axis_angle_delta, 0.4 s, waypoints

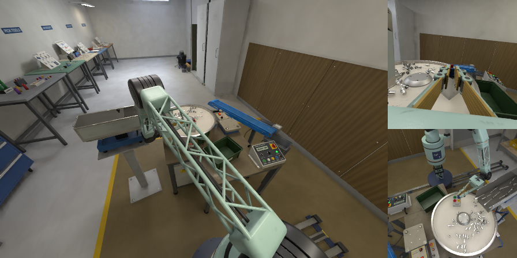R 926 11 104, 33 -94 -7, -94 -33 0, 15. Camera 62 188 769, 74 -20 -64, -26 -97 0

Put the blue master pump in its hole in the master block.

position: -0.1 0.0 -0.2; rotation: 0.91 0.32 0.26 0.5; gripper: 1.2
